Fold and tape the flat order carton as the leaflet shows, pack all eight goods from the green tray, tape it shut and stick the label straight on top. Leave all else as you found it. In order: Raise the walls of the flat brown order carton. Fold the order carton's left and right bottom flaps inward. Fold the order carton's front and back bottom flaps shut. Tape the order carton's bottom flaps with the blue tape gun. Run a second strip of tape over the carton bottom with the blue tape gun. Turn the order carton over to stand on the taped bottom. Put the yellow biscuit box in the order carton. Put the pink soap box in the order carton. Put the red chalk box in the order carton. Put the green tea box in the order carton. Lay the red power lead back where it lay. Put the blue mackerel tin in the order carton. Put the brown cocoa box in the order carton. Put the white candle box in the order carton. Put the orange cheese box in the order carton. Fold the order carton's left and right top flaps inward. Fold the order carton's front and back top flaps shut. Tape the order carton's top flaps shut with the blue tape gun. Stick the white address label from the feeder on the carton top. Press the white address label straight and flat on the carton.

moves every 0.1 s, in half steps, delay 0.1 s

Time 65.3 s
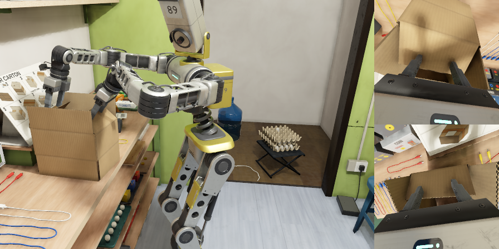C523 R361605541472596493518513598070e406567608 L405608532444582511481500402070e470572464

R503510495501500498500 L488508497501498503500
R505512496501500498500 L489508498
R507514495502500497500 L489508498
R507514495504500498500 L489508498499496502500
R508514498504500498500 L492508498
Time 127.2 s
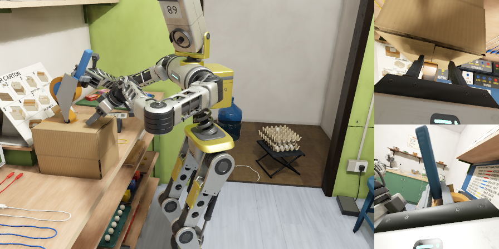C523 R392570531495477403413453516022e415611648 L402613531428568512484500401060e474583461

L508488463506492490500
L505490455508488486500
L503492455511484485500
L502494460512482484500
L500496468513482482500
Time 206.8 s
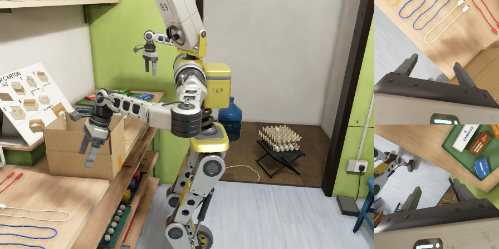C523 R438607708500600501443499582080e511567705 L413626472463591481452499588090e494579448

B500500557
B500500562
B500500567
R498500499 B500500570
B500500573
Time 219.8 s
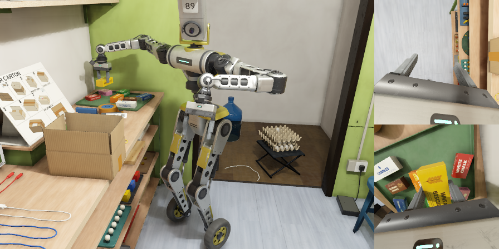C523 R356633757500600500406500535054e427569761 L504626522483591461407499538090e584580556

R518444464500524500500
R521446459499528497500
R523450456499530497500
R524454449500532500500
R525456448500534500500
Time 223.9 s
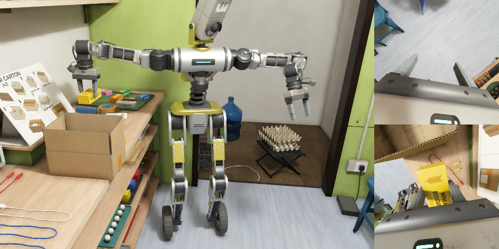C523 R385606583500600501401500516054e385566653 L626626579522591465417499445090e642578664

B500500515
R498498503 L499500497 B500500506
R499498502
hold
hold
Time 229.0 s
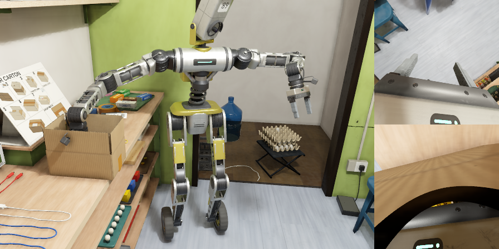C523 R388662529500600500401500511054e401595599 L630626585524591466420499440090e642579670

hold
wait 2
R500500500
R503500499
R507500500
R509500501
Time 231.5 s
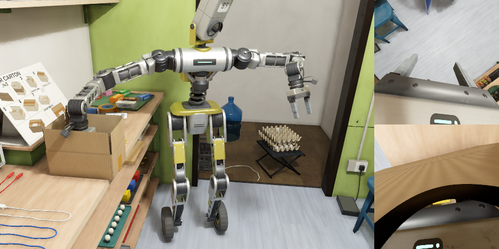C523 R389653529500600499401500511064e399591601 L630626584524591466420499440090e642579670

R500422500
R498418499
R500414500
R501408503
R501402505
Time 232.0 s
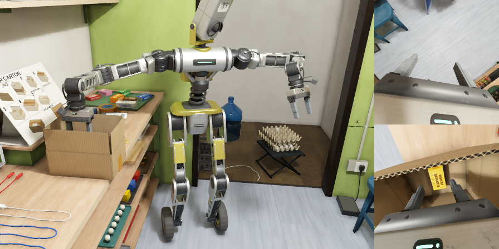C523 R389631529500600499401500511064e397585601 L630626584524591466420499440090e642579670

R501404510
R502430524502500501500
R503460539
R500484553500504500500
R497496561500510500500
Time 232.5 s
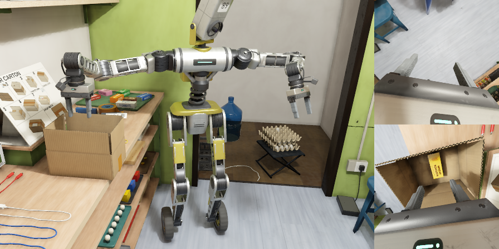C523 R390610536500600500401500511064e394579606 L630626584524591466420499440090e642579670

R495500569501514498500
R493500577501516498500
R492500586501518498500
R494500591501520498500e479452601
R493502593500522500500
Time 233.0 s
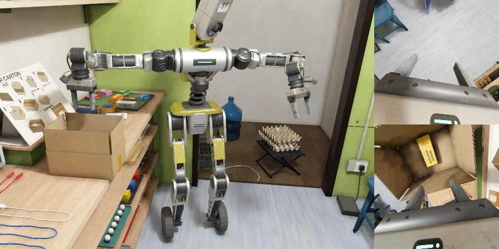C523 R388609554500600500403500524064e387572625 L630626584524591466420499440090e642579670

R490504593501522498500
R489504591501522498500
R488500585501522498500e511474589
R491500576501518498500
R494500563500516500500
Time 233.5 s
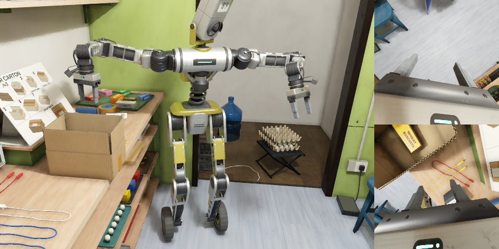C523 R386610579500600500410500543064e387561651 L630626584524591466420499440090e642579670

R495500536
hold
R500500500501500498500
hold
R500500500
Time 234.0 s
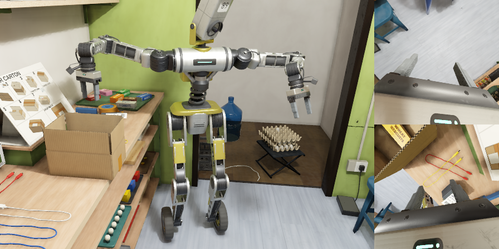C523 R385610588500600500413500550064e389559660 L630626584524591466420499440090e642579670

B500500499
B496500493
B490500481
B484500467
R498498503 L497498501 B478501455
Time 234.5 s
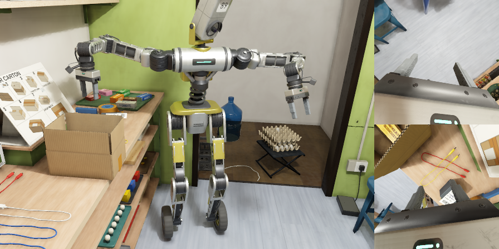C523 R382610595500600500415500553064e388559665 L626626582523591465417499444090e642579669

R498500503 B472502445
B467502436
L500498500 B465502430
B464502427
B463503427
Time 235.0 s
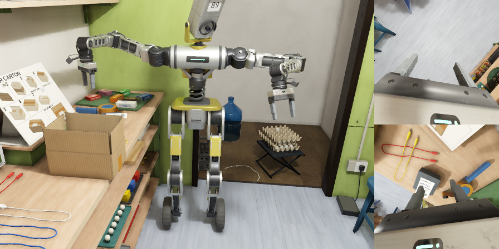C523 R367610645500600500430501571064e390559707 L602626575514591461407499464090e638580655

B464503428
B467502433
B470501440
R499500497 B475501449
B480501460
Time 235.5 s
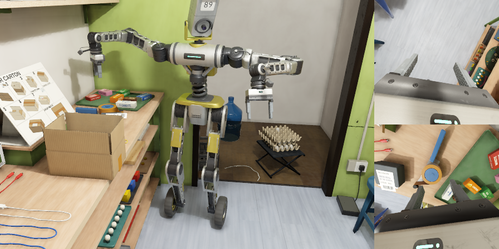C523 R365610700500600499450501587064e404559756 L575626573504591458401499489090e630580641

L502502501 B486501472
R500500496 B493500486
L503502499
hold
R499500497
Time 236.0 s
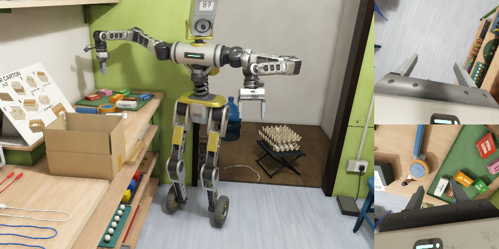C523 R368610714500600499456501590064e412559772 L568626574501591458400499496090e626579638

hold
hold
hold
R495508516500506500512
R493516533500512500500
R486522548500518500500
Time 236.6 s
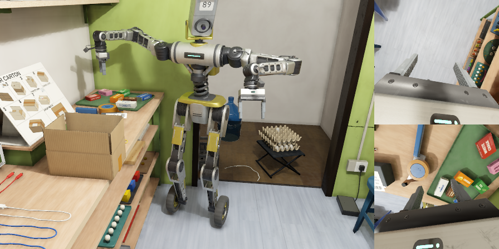C523 R367611716500600500459500591076e413559773 L568626573501591458400499496090e627579638

R483526557500522500500
R479530569500526500500
R477534577500528500500
R474540585500532500500
R473542591502534501500
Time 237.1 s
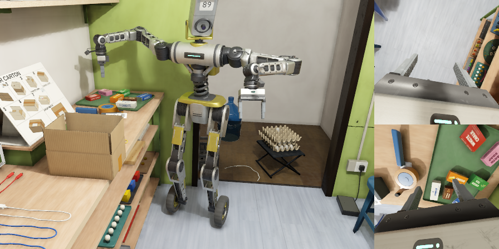C523 R362619734501600499481501598076e420558778 L568626574501591458400499496090e627579638

R473542595502536501500
R473542595500538500500
R472544597500538500500e507522508
R472544597502536501500
R473544595502536501500
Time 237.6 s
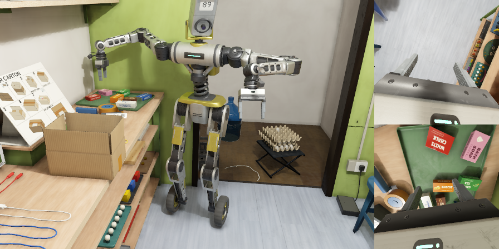C523 R354631761501600499517501599076e422563780 L568626574501591458400499496090e627579638

R473542591502536501500
R476540586502534501500
R477536577500530500500
R479532569500526500500
R481528561502522501500
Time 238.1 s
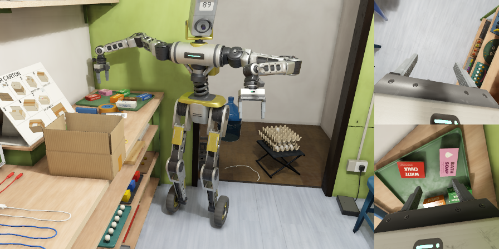C523 R348642784501600499546500589076e416570778 L568626574501591458400499496090e627579638

R485522549502518501500
R490516538502514501500
R493508519
R497502505
hold
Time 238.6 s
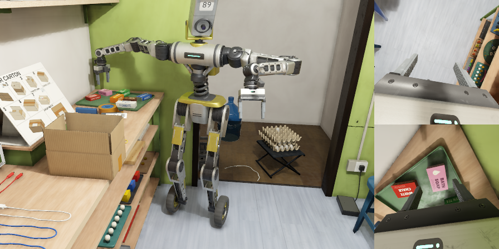C523 R345647794500600500557500582076e412575775 L568626574501591458400499496090e627579638

R500500500
R500502500500502500495
R502510501
R505522499500500500495
R507530500
R507532500500500500497
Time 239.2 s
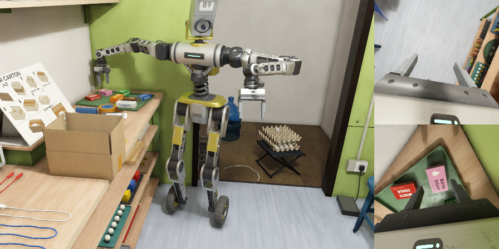C523 R345649794500600500558500582067e413576775 L568626574501591458400499496090e626579638

R504534500
R503538499
R500538500
R500536500
R500530500
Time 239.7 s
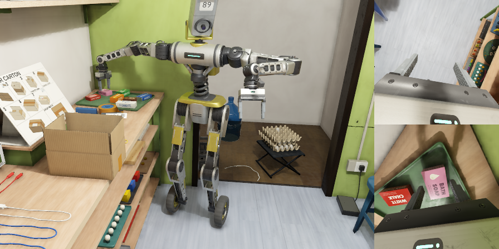C523 R347660794500600500558500582064e412583774 L568626574501591458400499496090e626579638

R500524500
R500514500
hold
hold
hold
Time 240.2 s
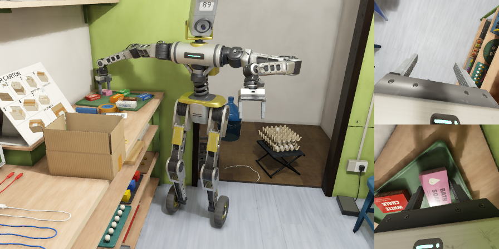C523 R347664794500600500558500582064e411585773 L568626574501591458400499496090e626579638

R500500500500500500495
hold
R500500500500500500495
hold
R500498500500500500495
hold
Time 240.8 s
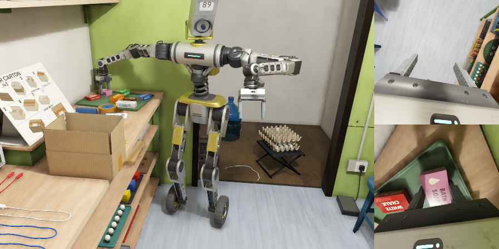C523 R347664794500600500558500582055e411585773 L568626574501591458400499496090e626579638

R500500500
hold
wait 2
R500484500
R500468500
R502458501
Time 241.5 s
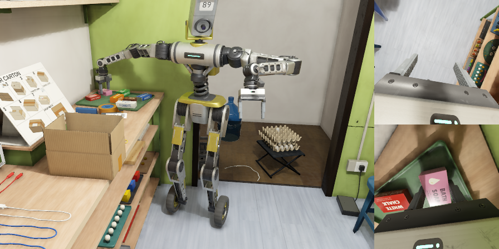C523 R346662794500600500558500582055e412583774 L568626574501591458400499496090e626579638

R502454501
R500456500
R500460500
R502464497
R504468489498496499500
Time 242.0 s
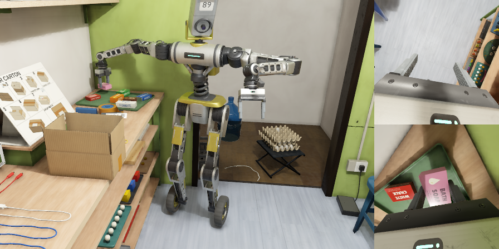C523 R346652794500600500558500582055e414577776 L568626574501591458400499496090e626579638

R505472475498490499500
R508474463500484500500
R512476447500478500500
R515478435500474500500
R516480424500470500500
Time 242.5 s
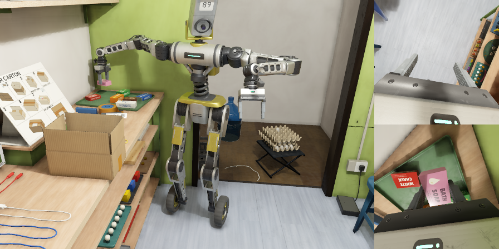C523 R348644786500600500548500588055e418571779 L568626574501591458400499496090e626579638

R516480417498466499500
R516478412498464499500
R516478412498464499500
R518476416500464500500
R517474422500466500500
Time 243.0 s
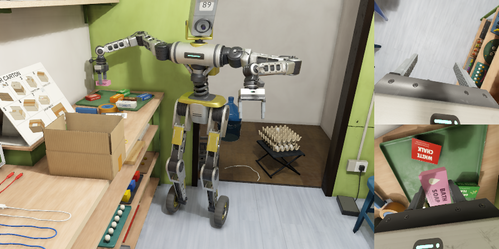C523 R353638763500600500518500598055e421565780 L568626574501591458400499496090e626579638

R516472428498470499500
R513470434498470499500
R512470435498472499500
R513470438499472502500
R512470440500472500500
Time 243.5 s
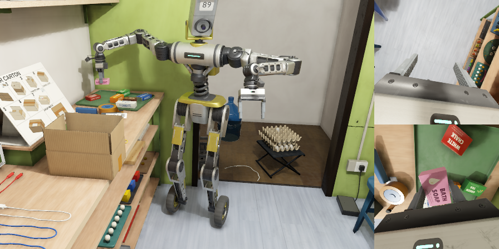C523 R357630744500600500488500599055e419562778 L568626574501591458400499496090e626579638

R511470441500472500500
R510472443498472499500
R510472446498474499500
R511472449500474500500
R510472450500474500500
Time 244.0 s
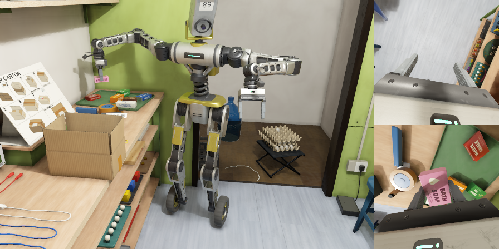C523 R359622728500600499462501593055e414561775 L568626574501591458400499496090e626579638

R509472452500474500500
R510472455500476500500
R510474459500478500500
R509476461500478500500
R508478463500478500500
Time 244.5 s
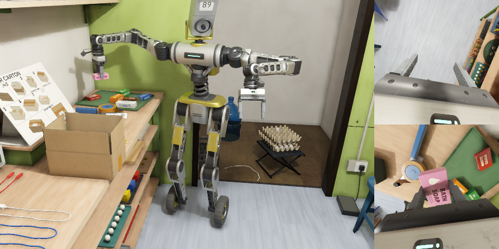C523 R362615715500600500442500581055e409562770 L568626574501591458400499496090e626579638

R507480467500480500500
R505480471498482499500
R504480472498484499500
R504484477500488500500
R504488481500490500500
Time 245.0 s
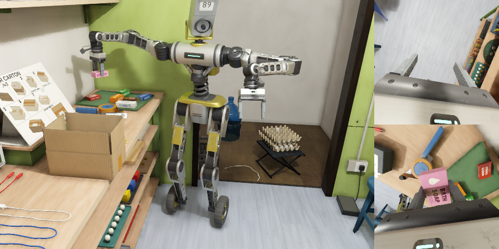C523 R364609706500600499428501569055e404563766 L568626574501591458400499496090e626579638

R504492489500494500500
R500496496500498500500
hold
hold
B501500501
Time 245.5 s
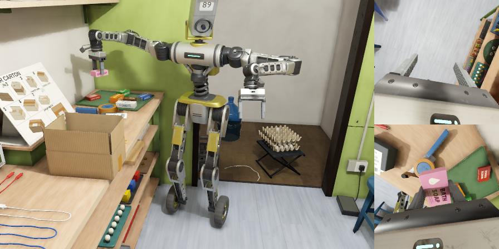C523 R364607704500600499424501565055e403564764 L568626574501591458400499496090e626579638

B504500507
B509500519
B516501533
R500500496 L501502498 B523501545
L503502499 B528501555
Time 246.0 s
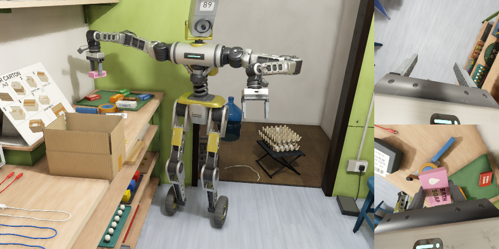C523 R363607692500600499421501561055e398564754 L574626573503591458400499490090e629579640

B532502564
R501498498 B534502570
B536502573
R501500498500498500500 B537502574
L502500501 B536503572
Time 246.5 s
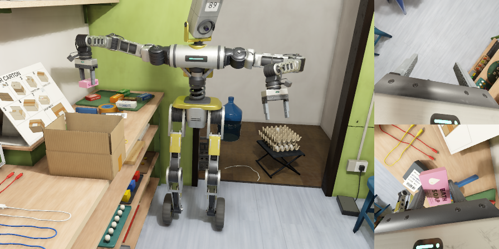C523 R368607632501600500407501537055e384564696 L603626575514591461407499464090e638579657

B533503568
R501498503 B530502561
B525501552
L498500499 B520501541
R500498504 L498500499 B514500528
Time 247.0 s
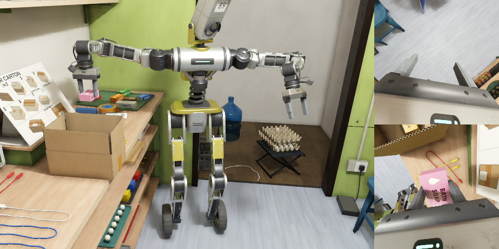C523 R384607587501600500401501516055e385564658 L626626583522591465417499444090e642579669

R500498504 B508500515
R497500505 L498498499
hold
R500498500
L500500500
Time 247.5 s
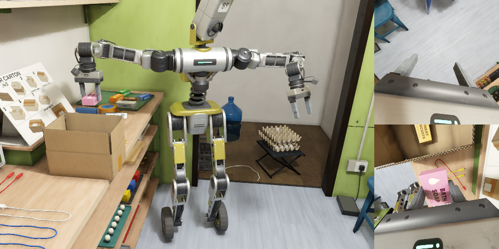C523 R389607577501600500401501510055e386563648 L631626585524591466420499440090e642579671

hold
R500500500500502500500
hold
hold
R506500482
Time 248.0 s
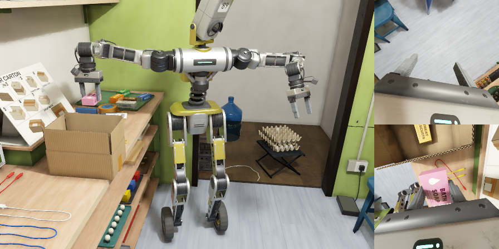C523 R389607577501600500401501511055e386563648 L631626585524591466420499440090e642579671

R513500461
R521500439
R527500421
R532500408
R534500402
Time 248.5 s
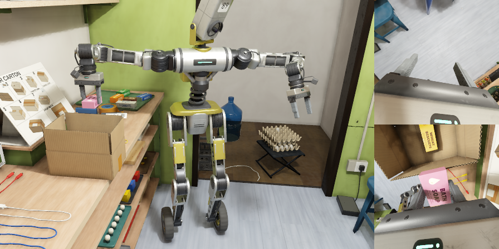C523 R394607561501600500401501511055e386571628 L631626585524591466420499440090e642579671

R537500399
R536500401499500502500
R535500407
R532498417499498502500e551512412
R524498433
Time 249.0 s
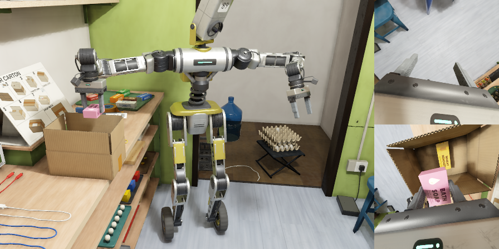C523 R403608537501600500401501511055e395580604 L631626585525591466420499440090e642579671

R514498452499500502500
R505498475499500502500
hold
hold
hold
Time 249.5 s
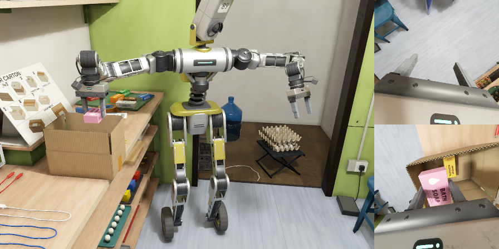C523 R407607526500600500401500510055e403580593 L631626585525591466420499440090e642580671

R500514500
R500530500
R500546500
R502562501
R502576501
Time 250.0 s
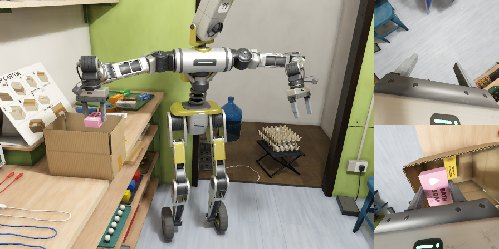C523 R407615526500600500401500510055e401584595 L631626585524591466420499440090e642580671

R502586501
R502592501
R502596501
R503594502
R503590502
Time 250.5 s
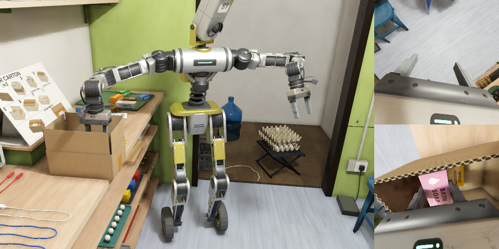C523 R407638527500600501401500510055e400590598 L631626585524591466420499440090e642580671

R501580503e503516502
R500568500
R498550499
R500534500
R500516500
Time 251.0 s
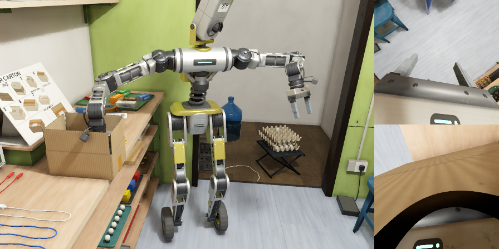C523 R407658527500600501401500510055e401595598 L631626585524591466420499440090e642579671

hold
R500500500
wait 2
R500504500
R501508498
R501508498
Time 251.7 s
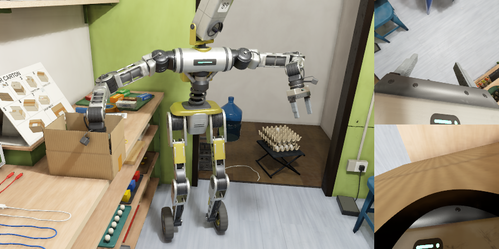C523 R407661527500600500401500510055e402596598 L631626585524591466420499440090e642579671

R498508499
R498510499
R500510500
R500508500
R500500500
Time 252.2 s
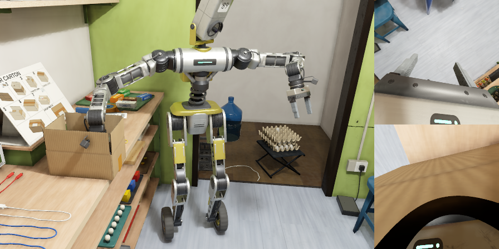C523 R407664526500600500401500510055e403597598 L631626585524591466420499440090e642579671

hold
hold
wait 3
R500500500500500500515
R500500500500500500505
R500500500500500500495
